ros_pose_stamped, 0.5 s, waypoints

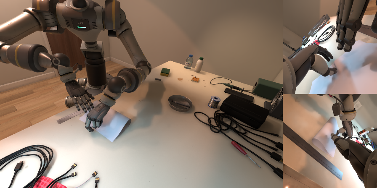R 577 33 791, -8 -7 -99, 70 70 -11, 25, tips 46 87 62, 22 121 81, 3 129 85, -15 122 82, -34 103 71. L 700 117 755, 9 -9 -99, -70 70 -12, 29, tips 12 -18 104, 20 -59 105, 5 -60 105, -8 -34 55, -18 -33 50. Camera 1106 242 1202, -82 13 -56, 10 99 7
right_pose: {position: {x: 0.5765, y: 0.0332, z: 0.7913}, orientation: {x: -0.383, y: -0.922, z: 0.049, w: 0.021}}
right_gripper: {position: 0.0251}
right_thumb: {thumb_x: 0.0463, thumb_y: 0.0873, thumb_z: 0.0623}
right_index: {index_x: 0.0223, index_y: 0.1206, index_z: 0.0813}
right_middle: {middle_x: 0.0032, middle_y: 0.1294, middle_z: 0.0854}
right_ring: {ring_x: -0.0147, ring_y: 0.1220, ring_z: 0.0820}
right_little: {little_x: -0.0336, little_y: 0.1034, little_z: 0.0712}
left_pose: {position: {x: 0.6996, y: 0.1165, z: 0.7552}, orientation: {x: -0.383, y: 0.922, z: -0.057, w: 0.025}}
left_gripper: {position: 0.0290}
left_thumb: {thumb_x: 0.0124, thumb_y: -0.0180, thumb_z: 0.1045}
left_index: {index_x: 0.0199, index_y: -0.0595, index_z: 0.1051}
left_middle: {middle_x: 0.0052, middle_y: -0.0597, middle_z: 0.1052}
left_ring: {ring_x: -0.0079, ring_y: -0.0338, ring_z: 0.0550}
left_little: {little_x: -0.0180, little_y: -0.0328, little_z: 0.0497}

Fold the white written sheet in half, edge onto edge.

right_pose: {position: {x: 0.5857, y: 0.0429, z: 0.7511}, orientation: {x: -0.383, y: -0.922, z: 0.048, w: 0.021}}
right_gripper: {position: 0.0250}
right_thumb: {thumb_x: 0.0463, thumb_y: 0.0872, thumb_z: 0.0623}
right_index: {index_x: 0.0221, index_y: 0.1201, index_z: 0.0809}
right_middle: {middle_x: 0.0032, middle_y: 0.1294, middle_z: 0.0856}
right_ring: {ring_x: -0.0146, ring_y: 0.1222, ring_z: 0.0822}
right_little: {little_x: -0.0337, little_y: 0.1035, little_z: 0.0711}
left_pose: {position: {x: 0.6994, y: 0.1171, z: 0.7517}, orientation: {x: -0.382, y: 0.922, z: -0.055, w: 0.024}}
left_gripper: {position: 0.0309}
left_thumb: {thumb_x: 0.0104, thumb_y: -0.0165, thumb_z: 0.1045}
left_index: {index_x: 0.0199, index_y: -0.0591, index_z: 0.1051}
left_middle: {middle_x: 0.0051, middle_y: -0.0598, middle_z: 0.1052}
left_ring: {ring_x: -0.0080, ring_y: -0.0339, ring_z: 0.0546}
left_little: {little_x: -0.0178, little_y: -0.0328, little_z: 0.0498}
